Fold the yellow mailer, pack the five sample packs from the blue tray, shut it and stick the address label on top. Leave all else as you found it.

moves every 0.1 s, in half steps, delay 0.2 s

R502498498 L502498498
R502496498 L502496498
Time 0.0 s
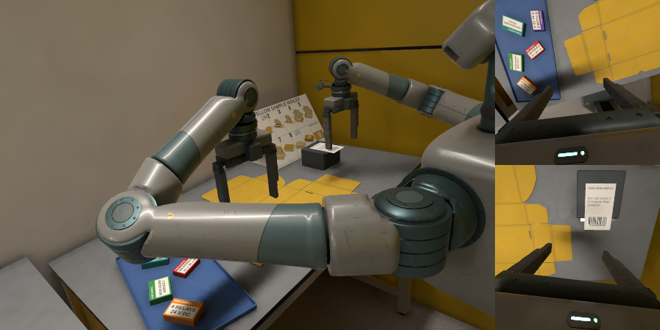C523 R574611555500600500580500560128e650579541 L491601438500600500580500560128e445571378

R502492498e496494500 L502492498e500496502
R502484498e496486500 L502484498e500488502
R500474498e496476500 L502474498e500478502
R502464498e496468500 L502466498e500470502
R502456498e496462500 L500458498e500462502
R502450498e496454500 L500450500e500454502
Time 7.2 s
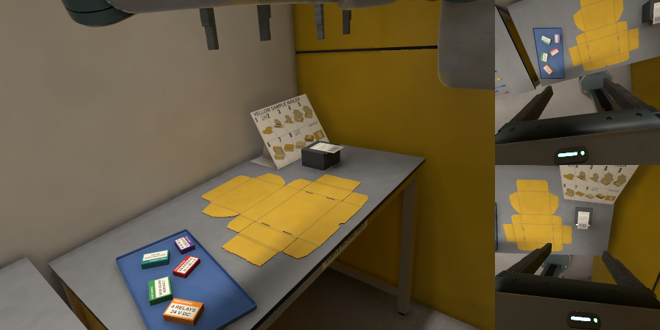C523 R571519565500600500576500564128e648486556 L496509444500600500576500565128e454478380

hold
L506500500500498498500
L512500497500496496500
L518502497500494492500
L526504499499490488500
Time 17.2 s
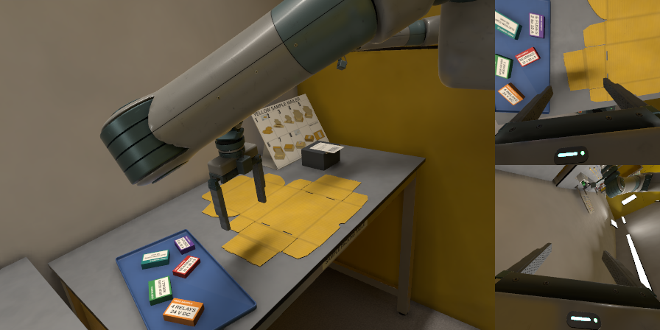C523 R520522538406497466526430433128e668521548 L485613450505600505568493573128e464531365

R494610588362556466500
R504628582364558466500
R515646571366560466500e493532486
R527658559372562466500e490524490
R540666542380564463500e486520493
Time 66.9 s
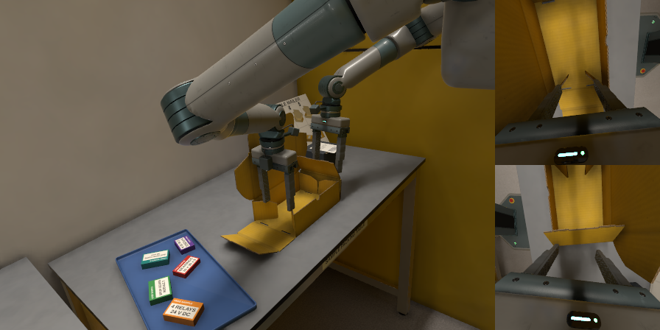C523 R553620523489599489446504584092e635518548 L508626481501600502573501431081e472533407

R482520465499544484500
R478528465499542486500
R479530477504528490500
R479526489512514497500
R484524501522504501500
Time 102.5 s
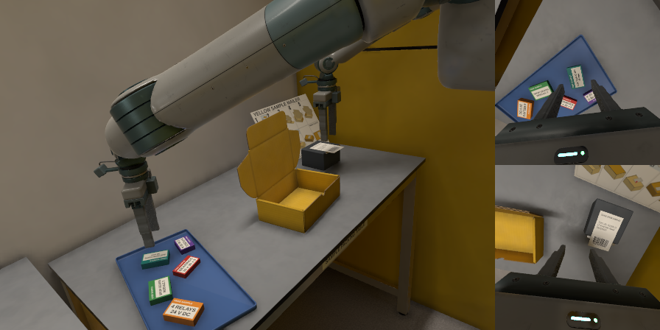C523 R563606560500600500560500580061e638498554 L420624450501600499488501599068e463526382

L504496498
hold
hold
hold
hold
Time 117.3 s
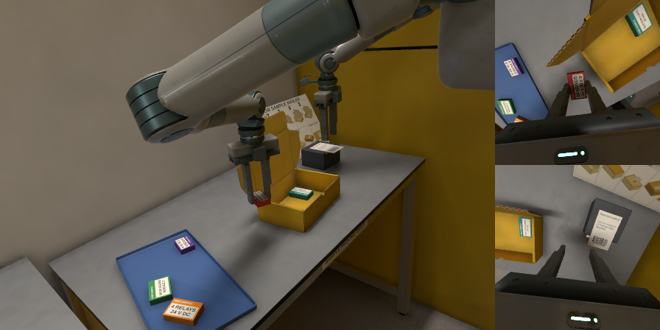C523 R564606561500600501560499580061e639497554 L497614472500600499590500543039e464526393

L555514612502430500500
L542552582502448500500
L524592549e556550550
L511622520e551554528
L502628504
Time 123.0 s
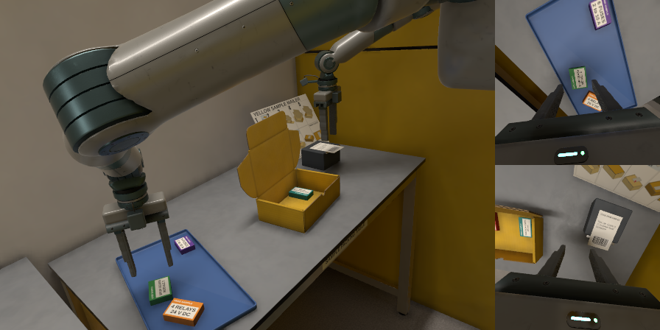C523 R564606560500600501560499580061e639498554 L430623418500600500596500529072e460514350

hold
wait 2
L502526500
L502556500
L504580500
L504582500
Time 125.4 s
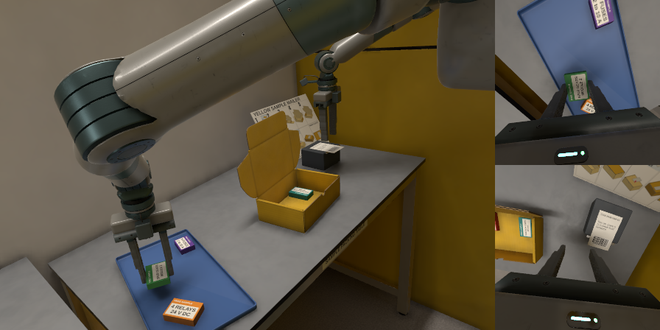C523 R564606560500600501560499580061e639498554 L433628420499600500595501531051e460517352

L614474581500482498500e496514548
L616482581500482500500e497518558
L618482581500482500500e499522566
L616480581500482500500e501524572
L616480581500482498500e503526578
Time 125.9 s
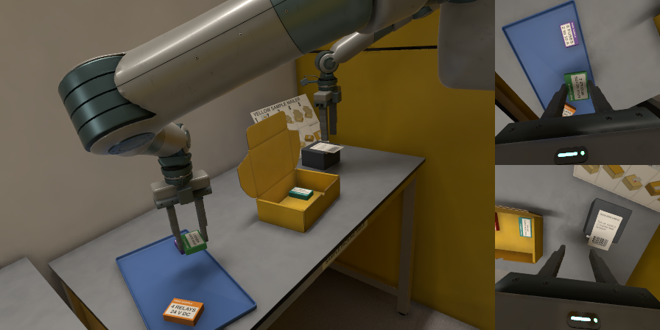C523 R564606561500600501560499580061e639498554 L454620435500600500591500542051e459516357

L616482581500484498500
L616482581500484498500
L616482583500484500500
L612484587500482500500
L606486591500482500500e527532611
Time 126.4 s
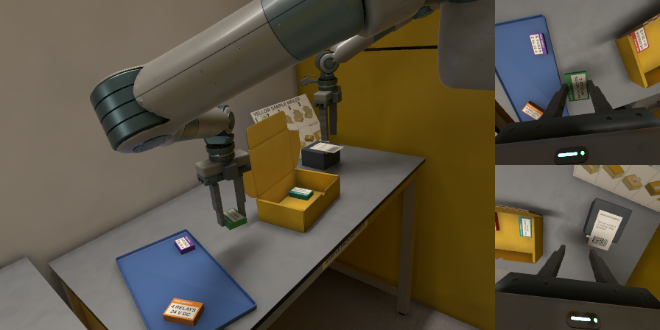C523 R564606560500600501560499580061e639498554 L479616453500600499585500553051e460522372

L596486600500480500500e531528617
L587486608502478500500e537524622
L579488615502478500500
L573490619502478500500
L571490621502478500500
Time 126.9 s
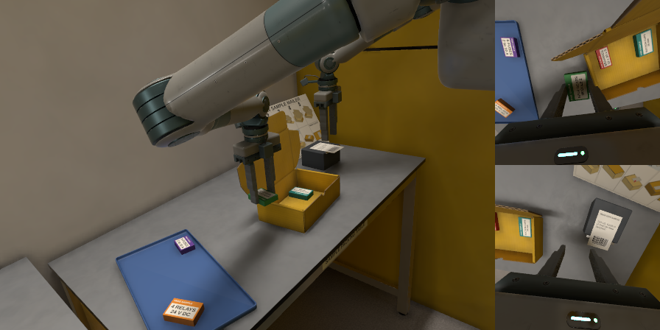C523 R564606561500600501560499580061e639498554 L500614474500600499576500565051e466528395

L569492621500478500500
L569500619502478500500
L565514613502478502500e581514613
L550552586502484502500e576524585
L530590553e570538555
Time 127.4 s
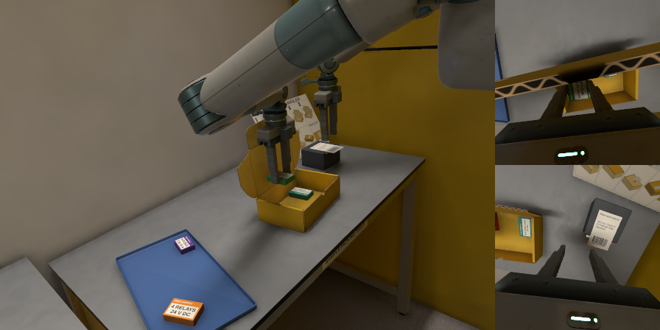C523 R564606561500600501560499580061e639498554 L514613500501600499564500577051e479533421

L513622521502496500500e561554523
L502630504e556558510
L498610494e546550504
L498578494e534536503
L498542494
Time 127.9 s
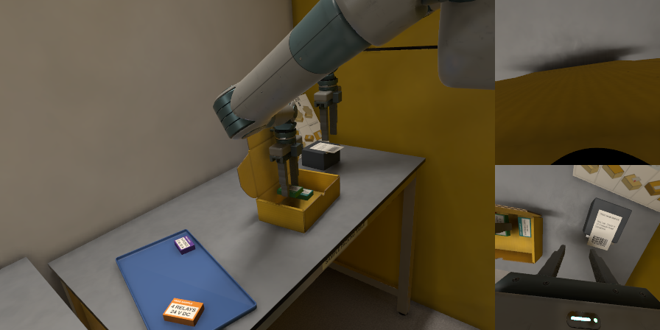C523 R564606561500600501560499580061e639497554 L520634509501600499559501581051e493541432

L500518496502500502514
L500504496500500502509
hold
L500500496
hold
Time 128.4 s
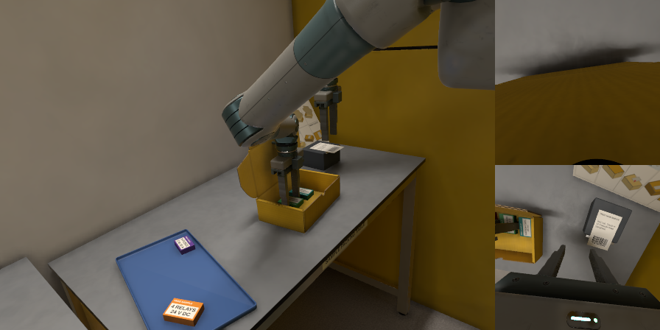C523 R564606561500600501560499580061e639497554 L520642509500600499559501581060e497545432

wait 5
L498498494
hold
hold
hold
hold
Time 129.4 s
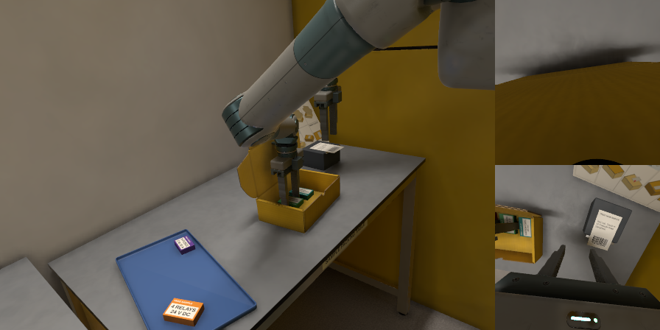C523 R564606561500600501560499580061e639497554 L520642509500600499559501580060e498545432

L500454498
L500410498
L498376498e452446498
L496372492500500498505e450442498
L487384471500496498500
L473404443500490498500
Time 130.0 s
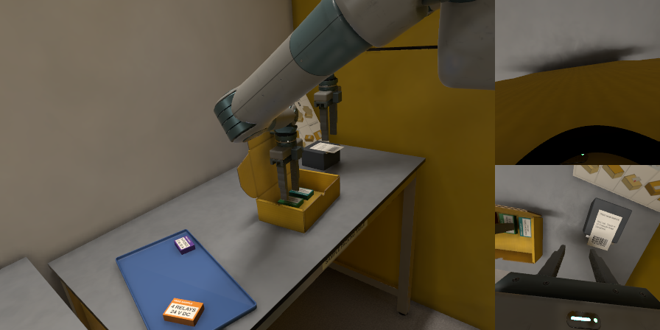C523 R564606561500600500560499580061e639497554 L520631509499600500559501580060e493541431

L458440414498482500500
L449472394498478500505
L443494382498474500500
L443502376500474498504e445500386
L443504378500474498500e449494384
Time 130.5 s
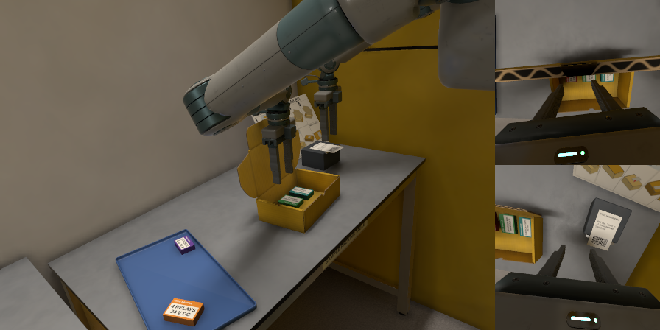C523 R564606561500600500560499580061e639498554 L514613497500600500553500585070e479534420

L439504381498474500503
L429508391498472500500
L416508404498468500500
L399512428500460500500
L388516449500452500500
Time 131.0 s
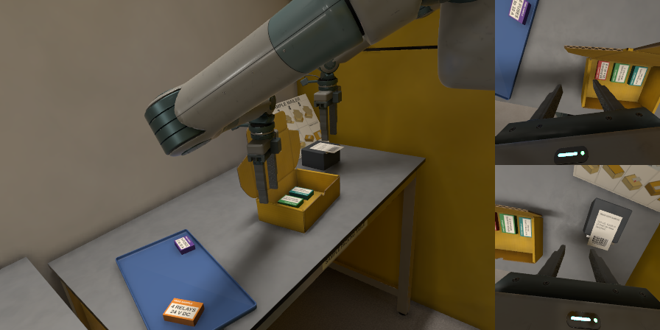C523 R564606561500600501560499580061e639497554 L501614472500600500535500594077e468533395

L377518473500448500500e488486460
L373518488498448500500
L372518498500448500500
L372518500500448502500
L372518500500448502500
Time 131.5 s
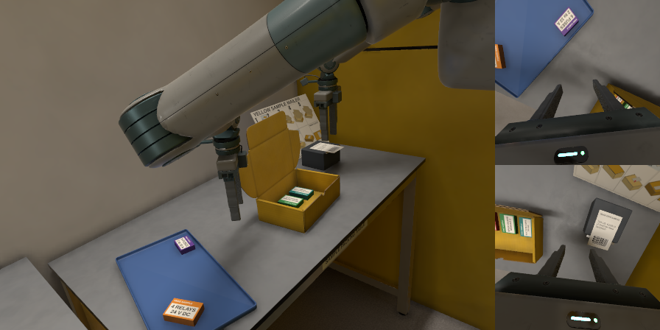C523 R564606560500600501560499580061e639497554 L476617462501600500502500600077e465531380

L372518500500448502500
L374518502500450502500
L380516501500452502500
L416510500500466502500
L456504500
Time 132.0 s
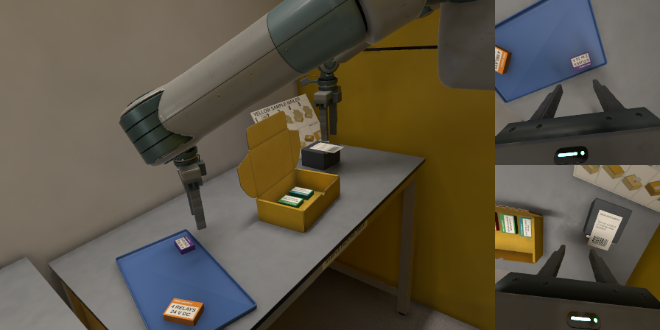C523 R564606560500600501560499580061e639497554 L449622463501600499464501593077e465531383

hold
hold
hold
hold
hold
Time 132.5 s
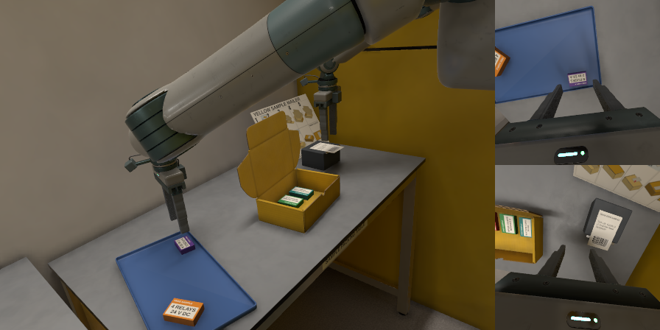C523 R564606560500600501560499580061e639497554 L438624463501600499450501587077e465531386

hold
L504498502
hold
hold
hold
L502526500
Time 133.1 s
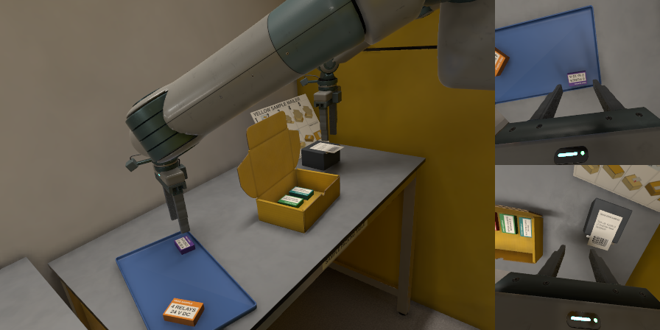C523 R564606560500600501560499580061e639497554 L438624463500600499451501587077e466531386

L502556500e517522527
L502580498e524532535
L500582496
L502568498
L502548496
L502526498
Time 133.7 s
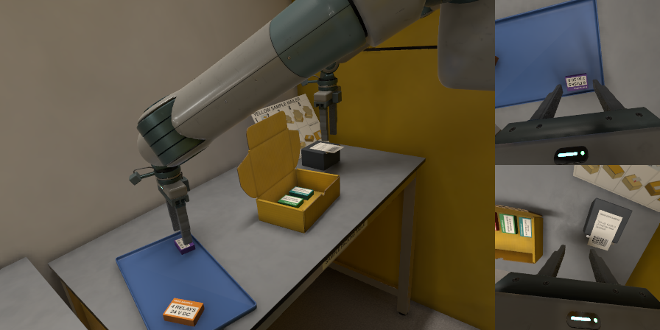C523 R564606561500600501560499580061e639498554 L438635463501600499451501587077e469535391

hold
hold
L502498498500500502469
hold
hold
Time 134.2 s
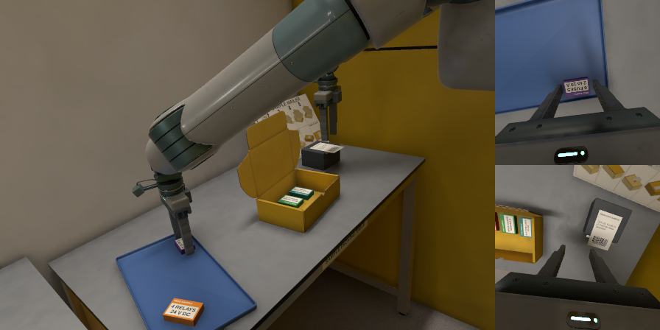C523 R564606560500600501560499580061e639498554 L438642463501600499451501587077e471539393

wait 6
L502496498
hold
hold
L502454498
L508412498
L530386499502508500500
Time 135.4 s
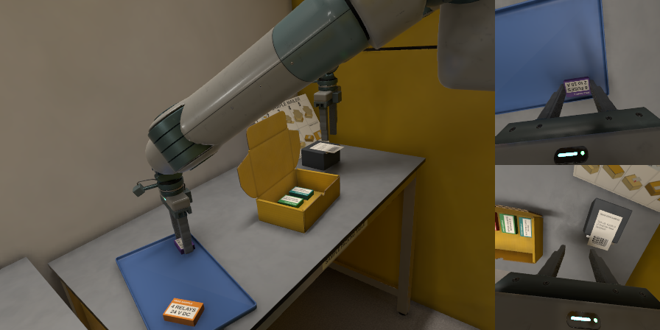C523 R564606560500600501560499580061e639498554 L438642463500600499451501587059e471539393

L562396499500518498500e472458461
L594422500500530498500e481470469
L616448501500538498500
L630468500498542498500
L634476500498542498500
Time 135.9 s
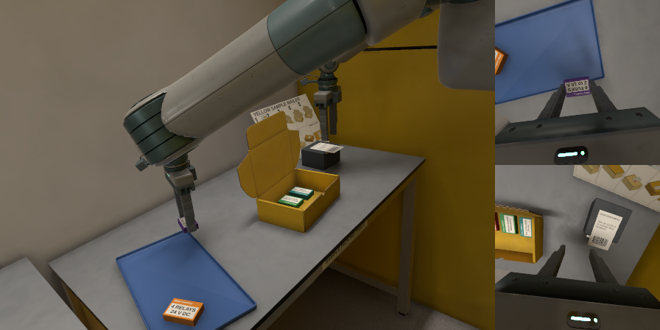C523 R564605560500600501560499580061e639497554 L446623463499600500458499591059e465531383

L636478500498542498500
L636480500500544498500
L636478506500544498500e507508526
L633478512500544498500e510508540
L629480526500542498500e515512559
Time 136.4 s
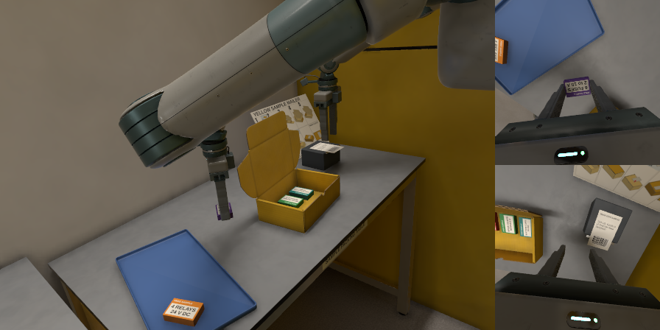C523 R564606561500600501560499580061e639498554 L473617464499600500488500599059e465531381

L626484541498538498500e521518575
L619488559500536498500e530520593
L611490571500532498500e537518605
L606492579500532500500e543516610
L604492584500530500500e549512614
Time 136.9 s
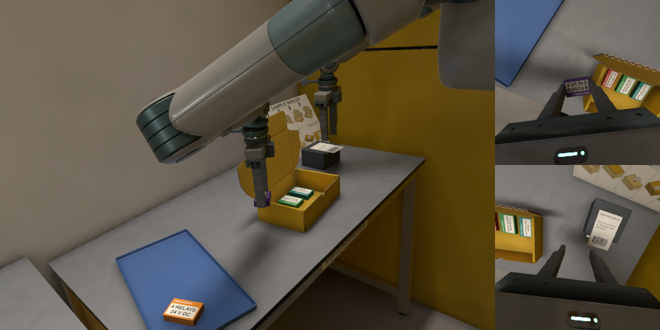C523 R564606560500600501560499580061e639498554 L500614470500600500518500598059e468534392

L602492586500530500500
L602490588502530500500
L602492586502532500500
L600496584502532500500
L598508582502530500500e576502601
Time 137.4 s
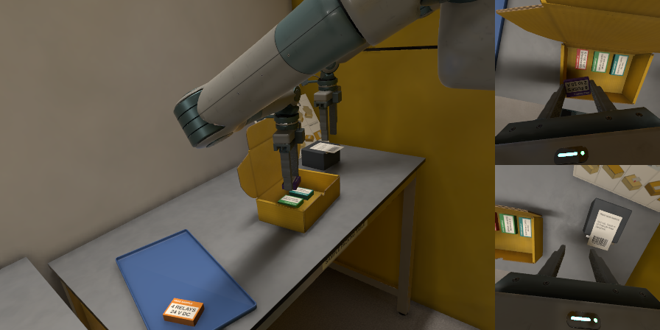C523 R564606561500600501560499580061e639497554 L522613488500600499540501592059e479537416

L589526576502528500500
L564562553502520500500
L537594528
L514618509
L502622500e546550496
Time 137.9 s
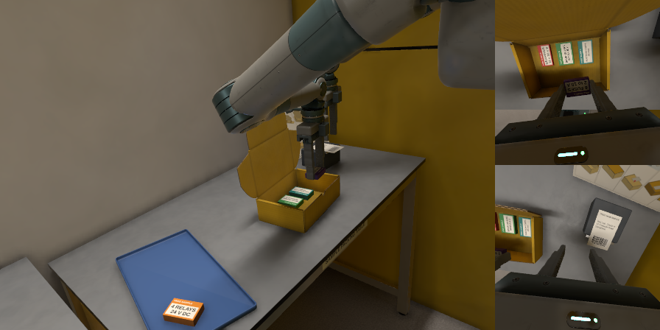C523 R564606561500600501560499580061e639497554 L542617505500600499558501581059e495539435

L500602496e536538496
L498572496
L500538496
L498514496500500500514
L498504496500500500509
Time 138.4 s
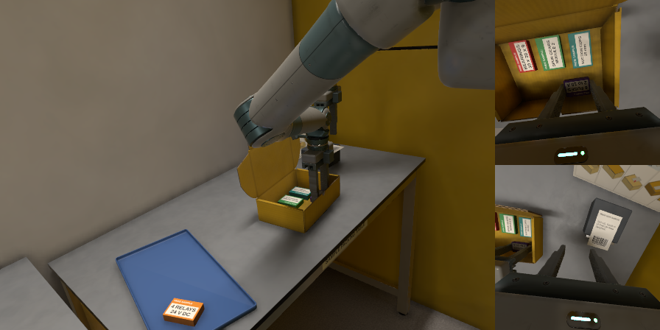C523 R564606561500600501560499580061e639497554 L544639506500600499559500580059e504548435

hold
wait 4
L500498496
hold
L498498494
hold
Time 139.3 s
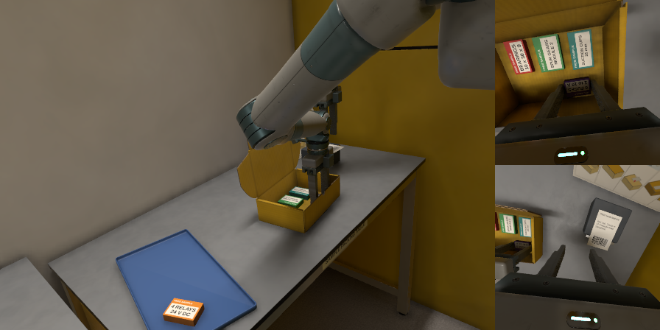C523 R564606561500600501560499580061e639497554 L543642507500600500560500580068e505549435

hold
L500498498
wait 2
L500454498
L500410498
L498374498
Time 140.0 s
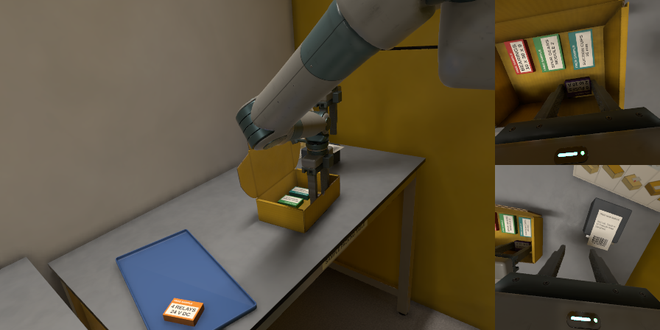C523 R564606561500600501560499580061e639497554 L543642506500600499559500580068e504549435

L496370492500502500503e456444510
L479384473498508500500
L460406452498516500507
L437442425498524500500
L422474407500530500504
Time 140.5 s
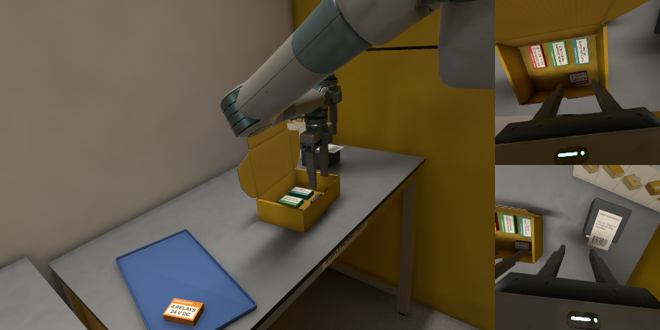C523 R564606561500600500560499580061e639497554 L542620505500600500561500580071e496540435

L413494398500534498500e418476407
L413502396498534498505
L413502398498534500500
L415502398498534500505
L413502398500534500500
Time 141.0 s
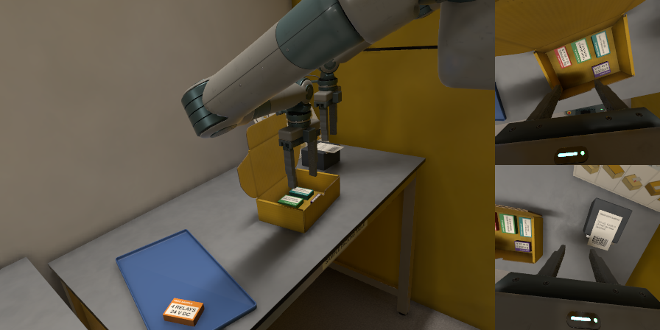C523 R564606561500600501560499580061e639497554 L527613488500600500576500565085e478534418

L413502398500534500504e445464392
L413504398500534500500
L413504398498534500500
L413508396498534500500
L413508398498534500500
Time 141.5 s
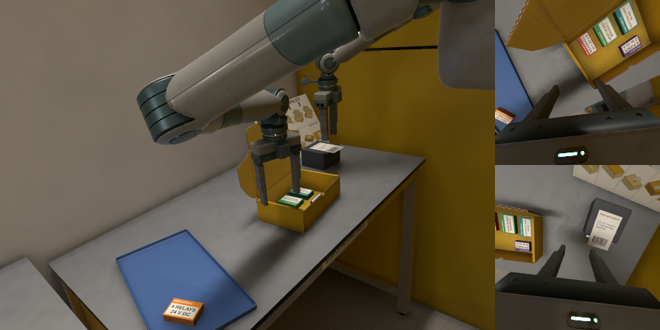C523 R564606561500600501560499580061e639497554 L508614467500600500590500544094e466527395

L415512398500534500500
L415512398500532500500e483462397
L415514398500532500500e488458400
L416512400500532500500
L416512400500532500500
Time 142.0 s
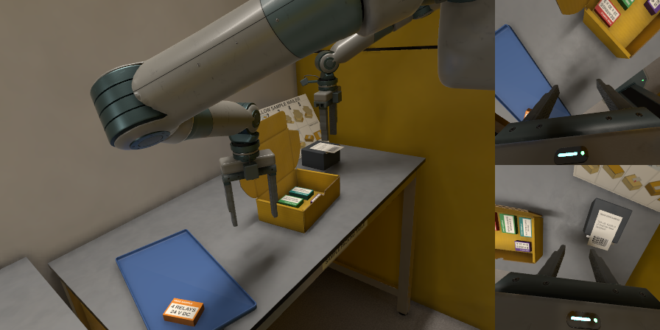C523 R564606560500600501560499580061e639498554 L489616445500600500598500520094e460520371

L416512400500532500500
L415514398500534502500
L416514400500534502500
L416512400500534502500
L416512400500532500500
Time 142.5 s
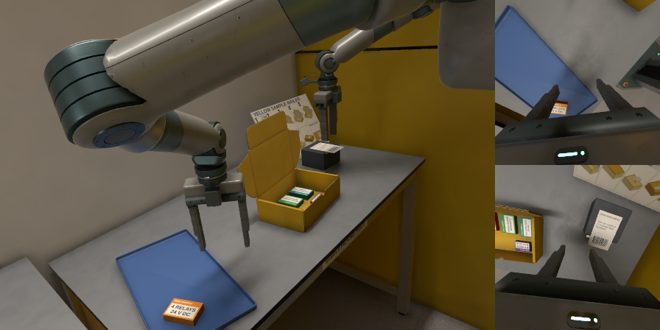C523 R564606560500600501560499580061e639498554 L471619424501600500600499496094e459511350

L416512400500532500500e511468441
L420512405500530500500
L443506432500522502500
hold
hold
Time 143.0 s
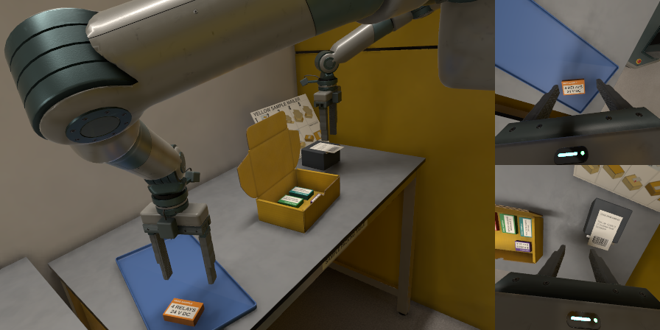C523 R564606560500600501560499580061e639498554 L453623403501600500596499472094e462505335

hold
L502498500
hold
L500514500
L500544502500498500500
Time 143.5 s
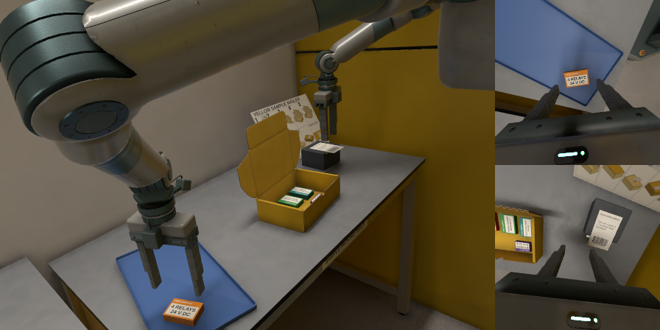C523 R564606560500600501560499580061e639498554 L449623398500600500594500467094e463503332

L500570504
L500584504
L500576502
L502556500500498502500
L504532498
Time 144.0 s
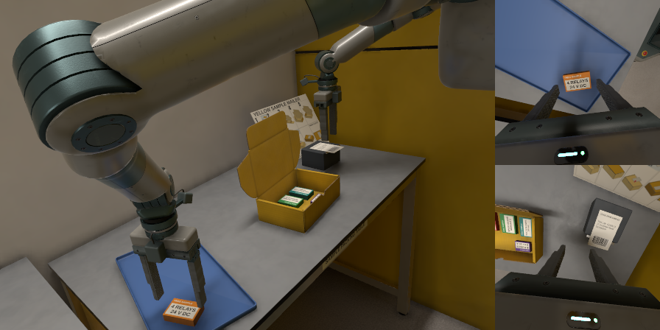C523 R564606560500600501560499580061e639498554 L448633399501600500595499468094e462509337

L504514498
hold
hold
L502498500500500500471
hold
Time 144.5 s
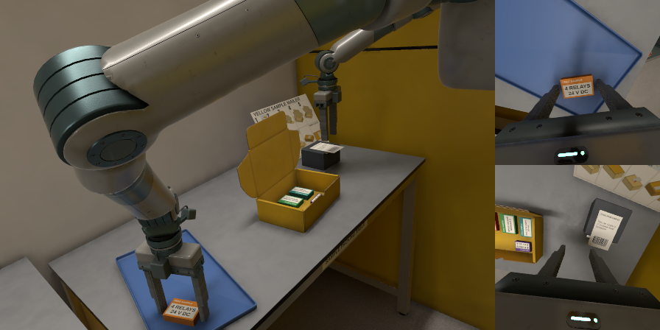C523 R564606560500600501560499580061e639498554 L448641399500600500595500469094e462513340

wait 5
L502498500
L504498502
hold
hold
hold
L502454500
L506412504e495454476
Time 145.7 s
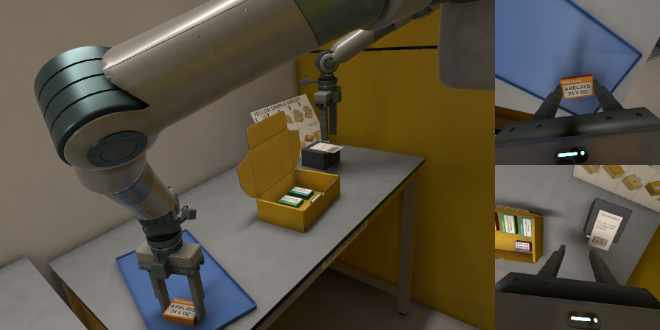C523 R564606560500600501560499580061e639498554 L448641399500600500595500469074e462514340

L521388521500494500500
L542396542500486500500
L565428567498478500500
L578454585498472498500
L586474596500468498500
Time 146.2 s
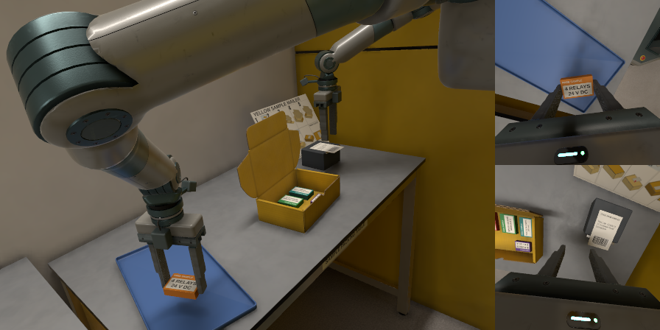C523 R564605560500600501560499580061e639498554 L452624403500600500596500473074e462506336

L588482598500466500500
L590482598500468500500e488532585
L592482596500468500500e490534593
L590482598500468500500e492532596
L590484598500468500500e496536600
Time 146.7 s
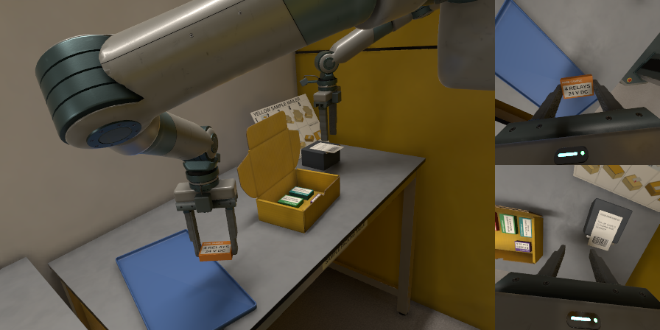C523 R564606560501600501560499580061e639498554 L470619424500600499600500496074e459511348

L590484598502468500500e503538604
L590484598502468500500e507536606
L590484596500468500500
L590484596500466498500
L590484598500464500500
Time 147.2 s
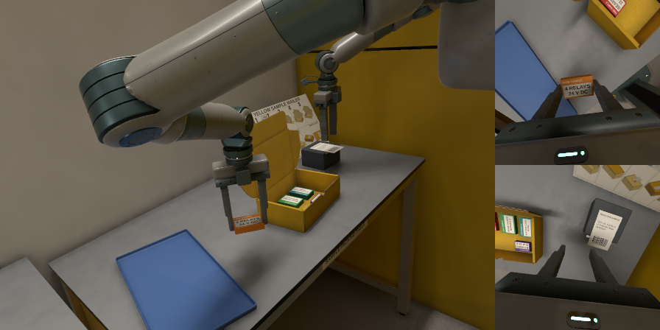C523 R564606561500600501560499580061e639498554 L489616444500600500598500520074e459518368

L588486596500460500500
L590486598502454500500
L590488596502450500500e545538614
L590488596502448500500e551534614
L588492596500448500500
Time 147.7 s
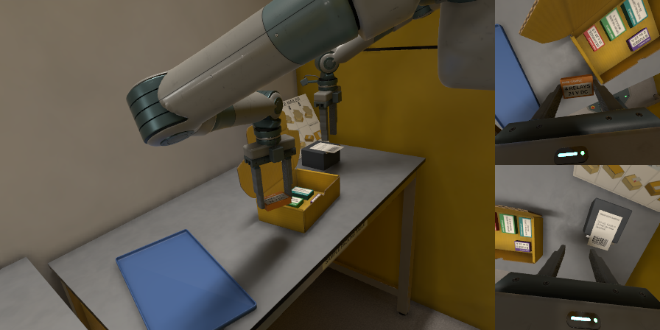C523 R564606561500600501560499580061e639497554 L508614465500600499588500548074e465527392

L584504594500446500500
L578526587502450500500
L559562559502464500500
L533594533e553554532
L512618509e544554510
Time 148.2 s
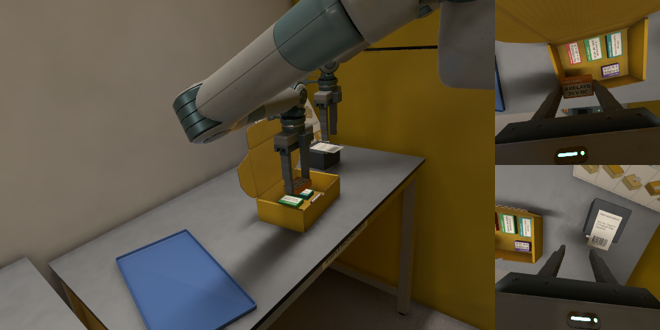C523 R564606561500600501560499580061e639497554 L526615486501600499564500577074e477535414

L502622500e540552500
L500600494e532542497
L498570494
L498538496
L500518496500500502514
